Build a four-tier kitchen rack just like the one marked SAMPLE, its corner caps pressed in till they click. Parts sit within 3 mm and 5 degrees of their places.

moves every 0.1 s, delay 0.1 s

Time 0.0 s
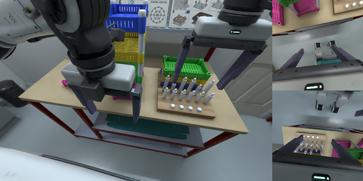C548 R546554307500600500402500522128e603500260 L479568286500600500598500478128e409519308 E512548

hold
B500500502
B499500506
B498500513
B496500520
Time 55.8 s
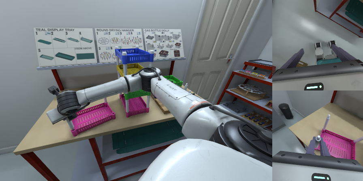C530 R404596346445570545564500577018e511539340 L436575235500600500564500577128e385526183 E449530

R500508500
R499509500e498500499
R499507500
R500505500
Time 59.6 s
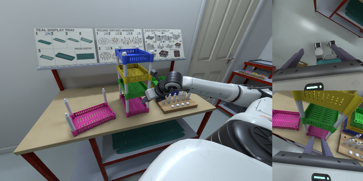C530 R516590374469576557588500547030e606548304 L436576235500600500564500577128e385526183 E449530

R551503524500508500500e513507472
R550503526501507500500e509507477
R548503527502507500500e507504481
R546503527502508500500e503502489
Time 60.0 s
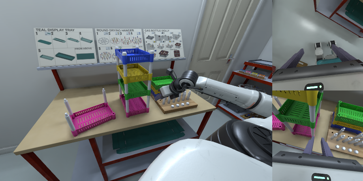C530 R541591386476575562593501536030e611550293 L436575235500600500564500577128e385526183 E449530

R544504527501508500500e503501492
R544503529501507500500e501500497
R544503530501507500500e500501500
R545503530502508500500e499502502
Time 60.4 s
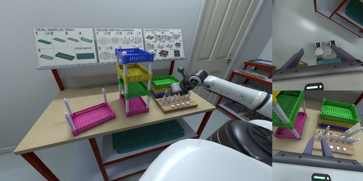C530 R560593399483574565597501525030e611550291 L436575235500600500564500577128e385526183 E449530

R544503531502508500500e498502505
R544502531502507500500e497501508
R544502531502507499500e496499511
R544502531502508499500e495499513
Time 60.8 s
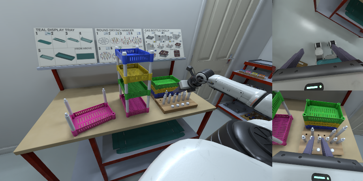C530 R578594410489573567599501516030e610550295 L436575235500600500564500577128e385526183 E449530

R543502532502508500500e493499517
R543503531501507500500e491499519
R541503529501507500500e490499519
R532502523502506500500e491500518
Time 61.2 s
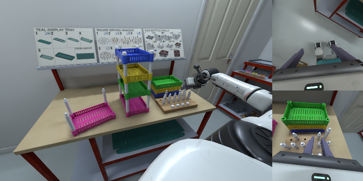C530 R597595424496572569600501505030e606550303 L436575235500600500564500577128e385526183 E449530

R521500516501504499500
R510499508501502499500
hold
R501500500
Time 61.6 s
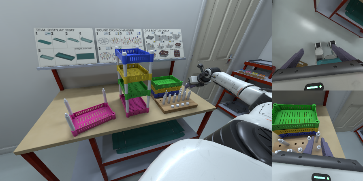C530 R605596429499571570600500500030e604550307 L436575235500600500564500577128e385526183 E449530

hold
R500502502
R500512511
R500521521
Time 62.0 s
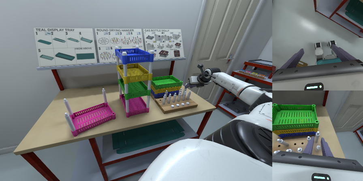C530 R605596430500571571600500500030e603550309 L436575235500600500564500577128e385526184 E449530

R499522524
R499518519
R500509510
R501502503
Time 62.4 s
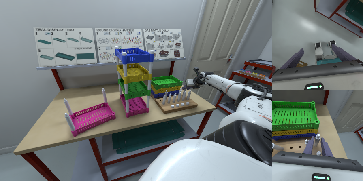C530 R605605439500571571600500500030e597548317 L436575235500600500564500577128e385526183 E449530

hold
R500500500500500500470
hold
hold
hold
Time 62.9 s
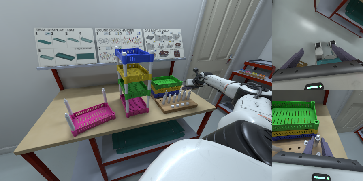C530 R605605439500571571600500500027e597548317 L436575235500600500564500577128e385526183 E449530

hold
hold
R500499500
R500493501
R500486501
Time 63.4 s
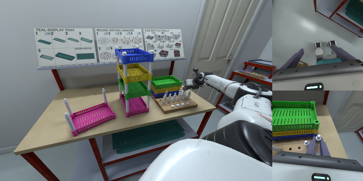C530 R605605439499571571600500500018e597548317 L436575235500600500564500577128e385526183 E449530

R500479500
R500475500
R500476500
R500480501
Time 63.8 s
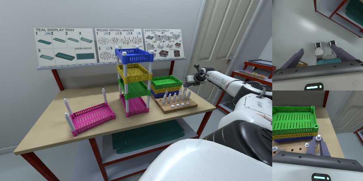C530 R605595439500571571600500500018e597547317 L436575235500600500564500577128e385526183 E449530

R499488501
R500496500
hold
hold
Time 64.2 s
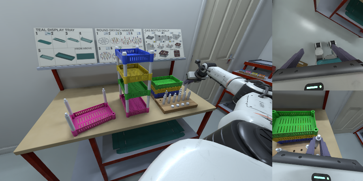C530 R605591440500571571600500500018e597546317 L436575235500600500564500577128e385526183 E449530

R493494493500499500500e505506494
R485486485500498500500
R480479478500497500500
R476477474499497500500
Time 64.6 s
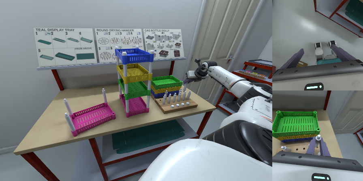C530 R599586434498571571600500503018e601548312 L436576235500600500564500577128e385526183 E449530

R471477473499496500500
R467479472499495500500e509504485
R464482470499496501500e508505485
R463485469499496501500e507503487
